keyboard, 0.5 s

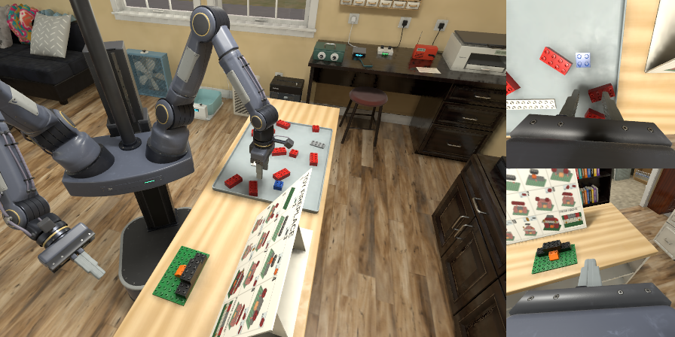R -371 637 340, 74 53 -41, -49 0 -87, 0. L 35 679 757, 0 100 0, -40 0 -92, 43. Base. Camera 765, 0 66 75, 100 0 0

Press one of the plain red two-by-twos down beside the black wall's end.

L> d67 r1 w88 e1
